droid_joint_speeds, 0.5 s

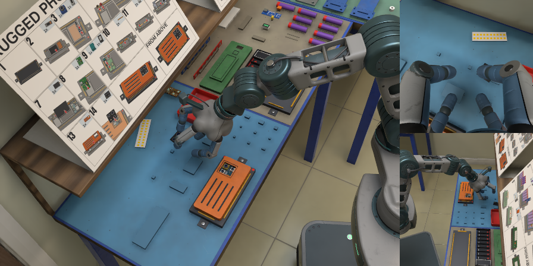R joints 84 -91 16 102 5 25 139, 606 -127 79, 59 0 -81, -58 -70 -43, 55, tips 0 -36 158, 37 0 158, 0 37 158, -37 0 158. Torso joints 463. Base. Camera 434 551 1061, 12 -58 -81, -99 -10 -8

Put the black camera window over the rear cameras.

[-0.52, 0.34, 0.38, -0.47, 0.86, 0.33, 0.64, 0.68, 0.000, 0.001, 0.000, 0.001, 0.000, 0.000, 0.000, -0.004, 0.000, 0.004, 0.000, 0.000, 0.000, 0.000, 0.000, 0.000]
